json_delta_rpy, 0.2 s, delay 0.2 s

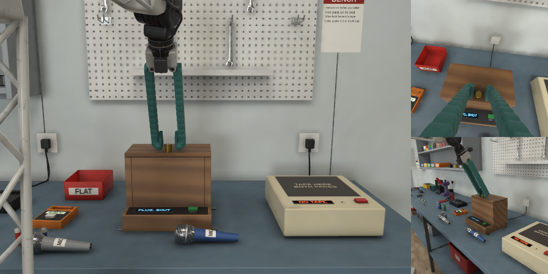R 692 406 254, 35 35 -87, 71 -71 0, 36. Camera -23 -449 471, 70 69 -18, 70 -71 0

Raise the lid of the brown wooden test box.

{"arm": {"grip": 0.08}}
